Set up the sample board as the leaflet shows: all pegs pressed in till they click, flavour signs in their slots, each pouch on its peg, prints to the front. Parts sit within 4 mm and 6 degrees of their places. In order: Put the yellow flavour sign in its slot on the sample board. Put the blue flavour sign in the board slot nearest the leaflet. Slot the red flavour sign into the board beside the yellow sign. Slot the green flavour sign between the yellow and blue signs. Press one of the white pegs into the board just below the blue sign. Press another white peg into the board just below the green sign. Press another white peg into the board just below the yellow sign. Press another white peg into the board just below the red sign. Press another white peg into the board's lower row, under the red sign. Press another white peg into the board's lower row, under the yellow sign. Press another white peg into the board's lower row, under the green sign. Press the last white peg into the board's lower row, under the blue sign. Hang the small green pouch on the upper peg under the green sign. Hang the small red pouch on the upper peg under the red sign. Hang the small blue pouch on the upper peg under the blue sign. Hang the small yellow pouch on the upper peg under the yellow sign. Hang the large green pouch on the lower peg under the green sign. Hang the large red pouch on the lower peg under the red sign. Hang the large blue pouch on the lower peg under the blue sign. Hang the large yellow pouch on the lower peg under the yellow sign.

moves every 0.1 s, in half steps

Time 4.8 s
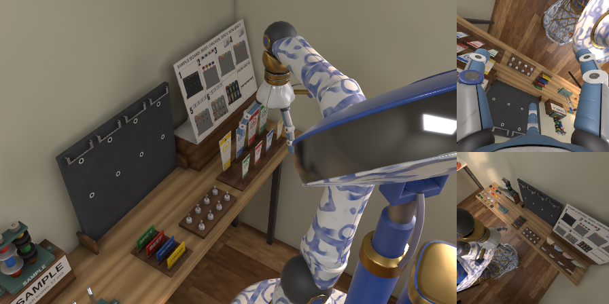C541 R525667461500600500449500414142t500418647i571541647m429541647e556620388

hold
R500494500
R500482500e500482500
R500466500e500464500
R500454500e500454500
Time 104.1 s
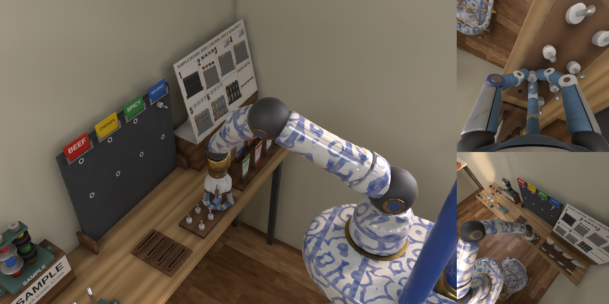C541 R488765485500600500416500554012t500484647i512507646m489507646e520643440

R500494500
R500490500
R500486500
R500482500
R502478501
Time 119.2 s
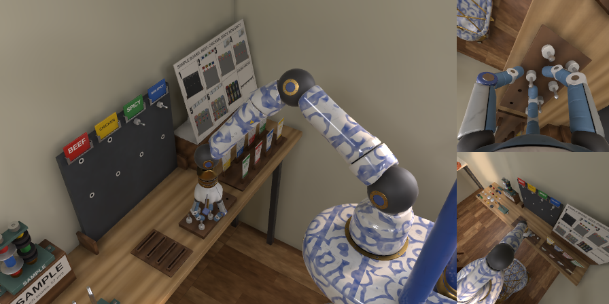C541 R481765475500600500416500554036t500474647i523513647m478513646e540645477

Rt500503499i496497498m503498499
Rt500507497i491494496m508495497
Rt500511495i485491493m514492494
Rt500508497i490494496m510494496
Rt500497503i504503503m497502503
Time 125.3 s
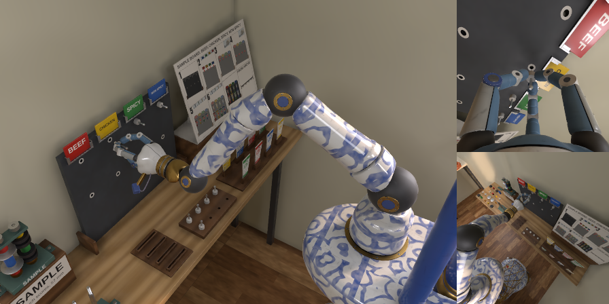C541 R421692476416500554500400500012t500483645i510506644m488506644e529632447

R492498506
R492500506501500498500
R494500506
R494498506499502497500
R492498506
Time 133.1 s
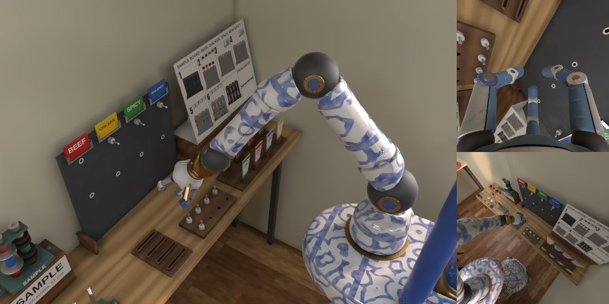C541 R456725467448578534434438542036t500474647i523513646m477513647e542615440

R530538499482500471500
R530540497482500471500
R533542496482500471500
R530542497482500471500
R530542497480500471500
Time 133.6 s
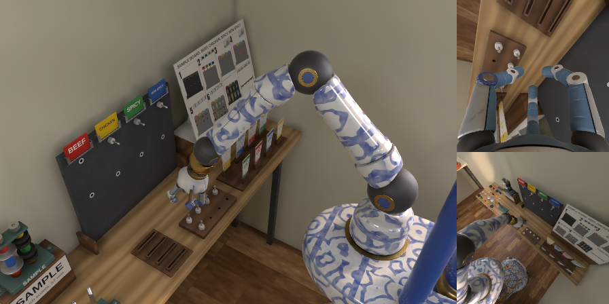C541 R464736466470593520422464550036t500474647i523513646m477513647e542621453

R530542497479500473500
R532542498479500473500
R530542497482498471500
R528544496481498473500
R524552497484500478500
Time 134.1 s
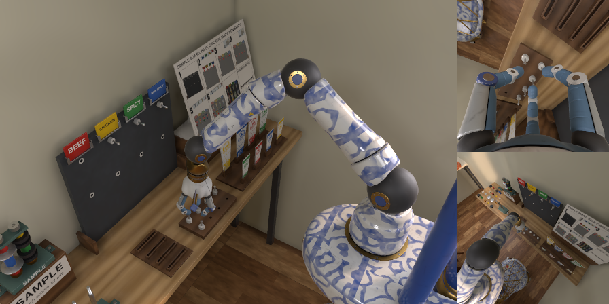C541 R472747465492600505416491553036t500474647i523513646m477513647e540633467

R518558497490500484500e478548518
R511564499494500492500
R504562499499500497500
R501550503
R500536500
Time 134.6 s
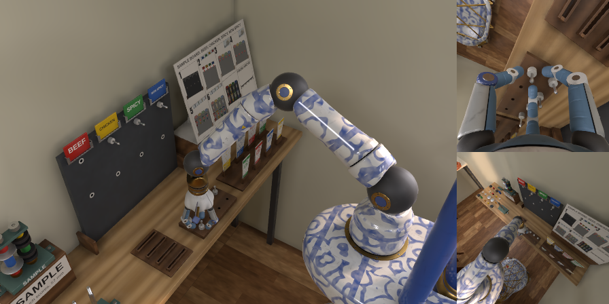C541 R474763465500600500416500554036t500474647i523513646m477513647e535644470

R500518500
hold
hold
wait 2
R501504498
R501508496t500503500i498499500m503499500
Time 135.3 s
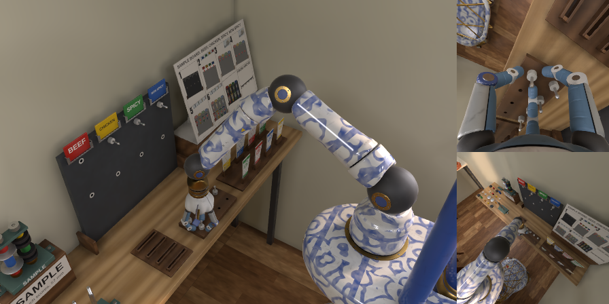C541 R475765464500600500416500554036t500474647i523513646m477513647e534646470

Rt500502499m502499499
Rt500506498i494497498m507496498
Rt500508497i491495496m510494496
Ri491495496
R497500501
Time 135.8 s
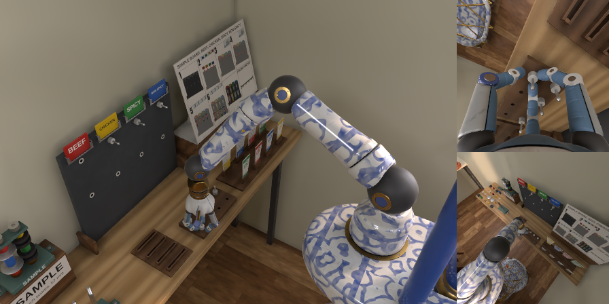C541 R475766464500600500416500554020t500477646i514508643m487508643e533646470

Rt500507497i498498499
R500500500i499499500
hold
hold
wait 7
R497498501
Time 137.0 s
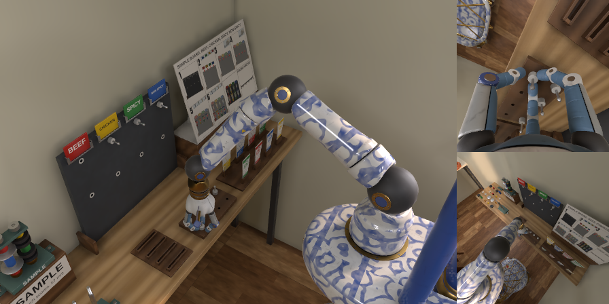C541 R475766464500600500416500554019t500478646i514508643m487508643e533646470

R497496501
R497490501
R500486500t500505499i497499499m503499499
R503480499i496498499m504498499
R502478501
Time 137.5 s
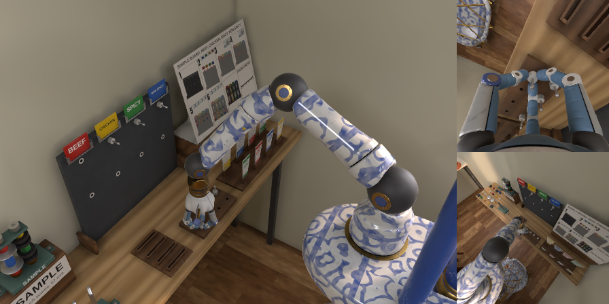C541 R475763464500600501416499554015t500484644i513508643m487507643e534644470

R500472500t500503500i496497499m504498499
R500468500t500504499i495497498m505497498
R501468498
R500466500t500505498i494497498m506497498
R496458499501500503500
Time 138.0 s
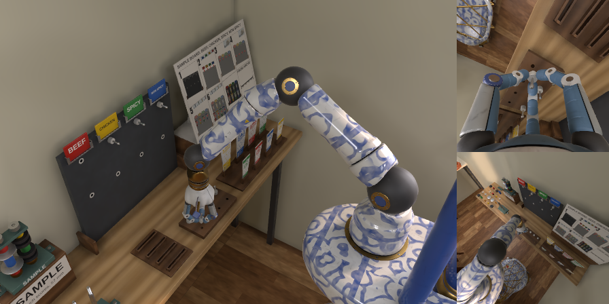C541 R475755464500600501416499554014t500484645i513507644m488507644e537640470

R489450496505500506500
R475450494510500516500
R463454491516500524500i494497497e505452458
R460456487519500527500
R458458487519500527500
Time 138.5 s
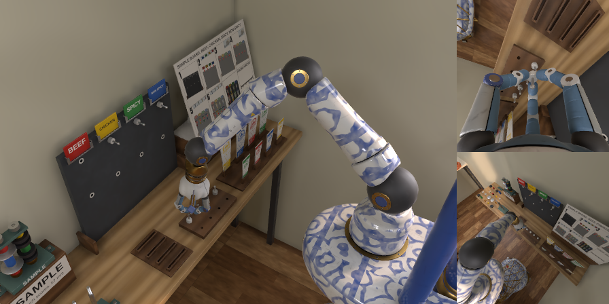C541 R469744463487599509417484553013t500484645i513508645m488507644e540629462

R457460489518500529500
R456458488518500529500
R456458486520500529500
R456460486520500529500
R456460488518500529500
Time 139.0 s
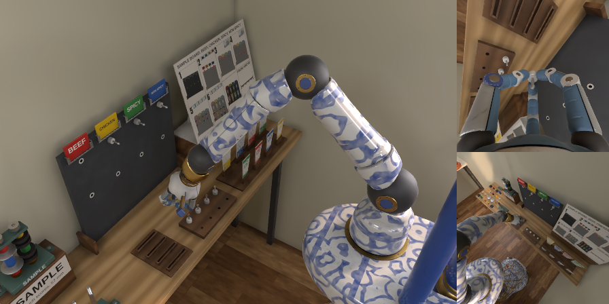C541 R455731459460588526426452547013t500485645i513508644m488507644e539620445

R457458489518500529500
R456458488520500529500
R456460486520500529500
R456458488520500529500
R456458488520500529500
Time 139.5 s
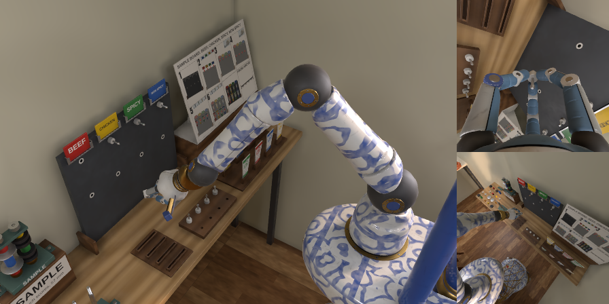C541 R443720456439569539442428537013t500485645i513508644m488507644e537618432

R454460488520500529500
R454460486520500529500
R456460488520500531500
R455460490518500531500
R456462488518498529500
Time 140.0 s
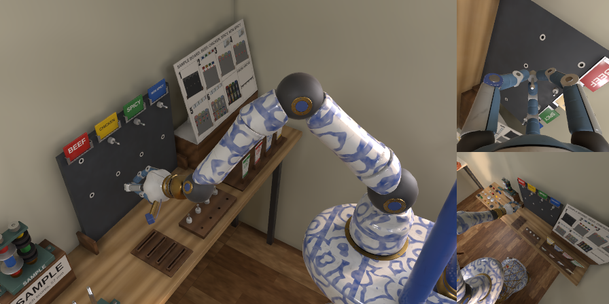C541 R431709453424543549463410524013t500485645i513508644m488507644e533621429

R455460490520500529500
R457462489520500529500
R456462488520500529500
R455460490520500529500
R456462493518500529500
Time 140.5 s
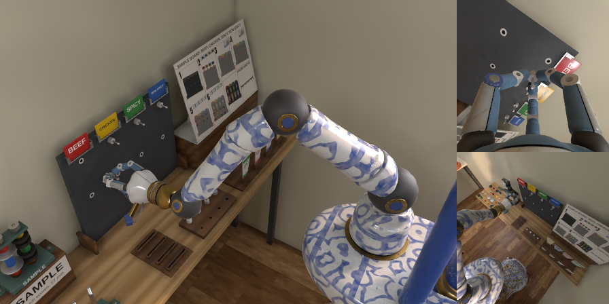C541 R418697450417514553488401507013t500485645i513508644m488507644e526629425

R455472503514500521500
R455482511510500514500
R463492518
R473498519501498503500t500504499m507498497
R486498512
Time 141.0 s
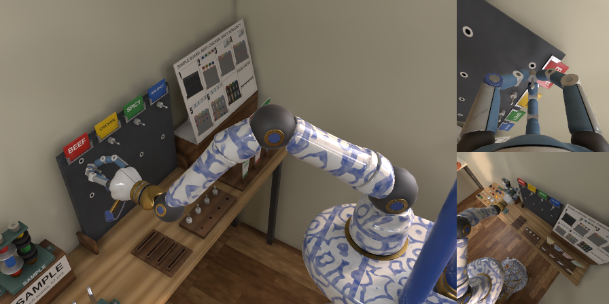C541 R408692452416500554500400500013t500485645i513508644m488507644e520637425

hold
R500500500
hold
R499500502m506497497
R497500503
R494500505499500497500
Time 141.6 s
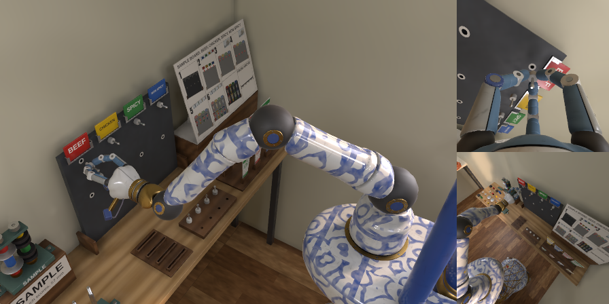C541 R407693453415500553500400500013t500485645i513508644m488507644e520638425

R494500506497500495500
R494498506
R492498504497500497500
R492500504497500495500t500504498
R494500505497498495500
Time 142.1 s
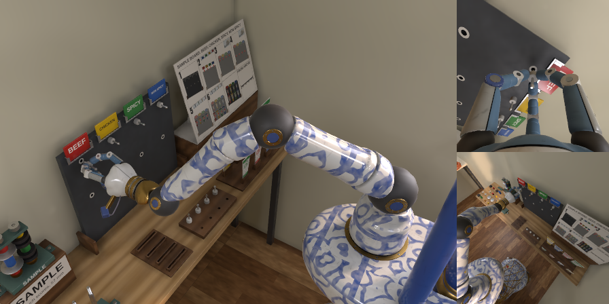C541 R405693454416505553496400502013t500485645i513508644m488507644e520638426

R494500506
R492500506499500497500
R492500506499500497500
R492498506
R494498506
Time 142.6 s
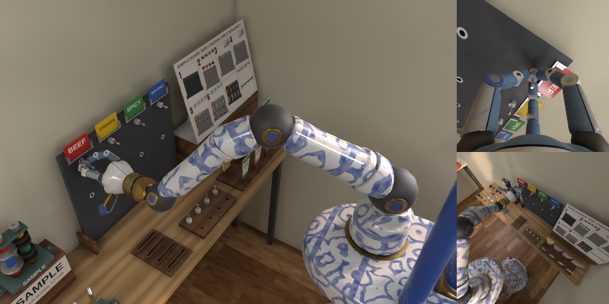C541 R403693456415507553494400503013t500485645i513508644m488507644e520638427

R494500506
R492500506
R490500505
R490502505
hold
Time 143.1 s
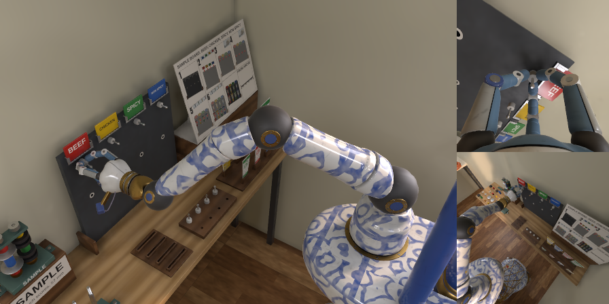C541 R401693457415507553494400503013t500485645i513508644m489507644e519640427

R500500500
hold
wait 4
R499500502t500505498i493497497m506496497
R497500503t500509495i487494493m511493493
Rt500510495m512493493
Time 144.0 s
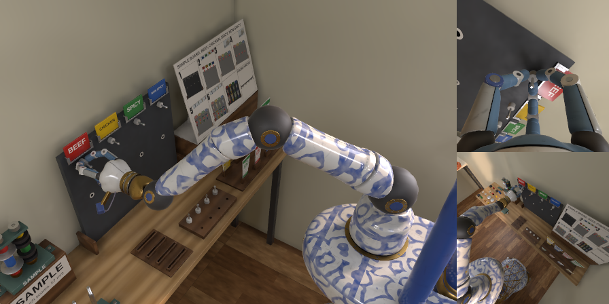C541 R401693457415507553494400503012t500485645i513507644m489507644e519640427

R494500505
R492500504m512493493
R492500506
R492500506
R491500508
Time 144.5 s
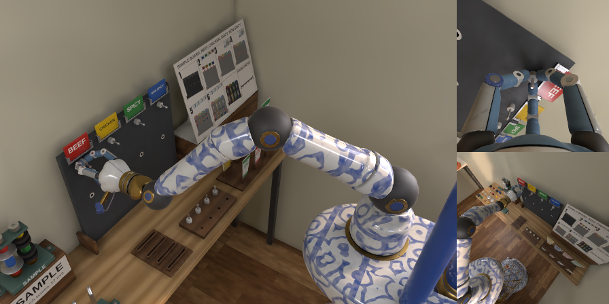C541 R401693457415507553494400503012t500485645i512508644m489506643e519640427

R489500509
R489500509
R489500509
R489500509
R489500509
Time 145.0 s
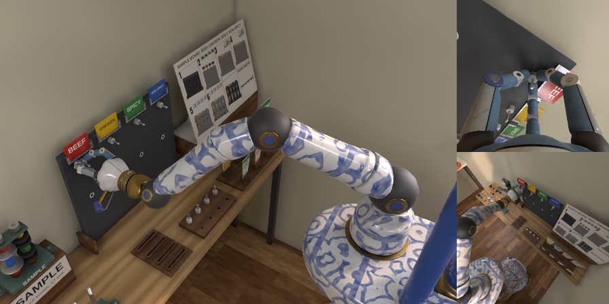C541 R400693458415507553494400503012t500485644i512508644m489506643e518641428

R489500509
R486502510
hold
Ri489493494m512494494
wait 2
R492502506
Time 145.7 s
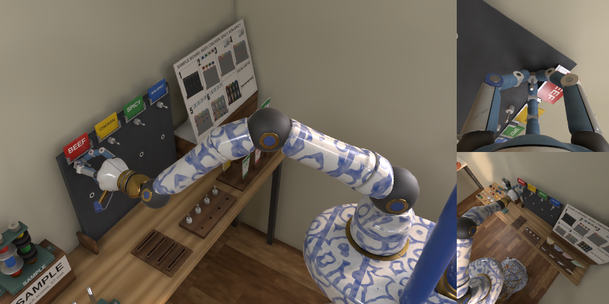C541 R399693458415507553494400503011t500486644i512507643m488506643e518641428

R497502503
R499500502
R502500501
R503500499
R504500499
hold
